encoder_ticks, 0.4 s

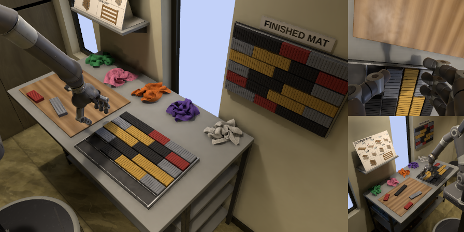R joints 17 22 19 128 -9 21 -25, 533 28 100, 22 10 -97, 89 38 24, 60, tips 0 -43 176, 30 40 178, 0 40 178, -30 40 178. Torso joints 730. Base. Camera 292 -976 955, 42 62 -66, 83 -55 1
2241,2294,2262,3505,1941,2292,1762,60,0,-43,176,30,40,178,0,40,178,-30,40,178,730,0,0,2048

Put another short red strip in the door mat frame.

2071,2328,2240,3438,1867,2342,1901,61,0,-43,176,30,41,178,0,41,178,-30,41,178,730,0,0,2048
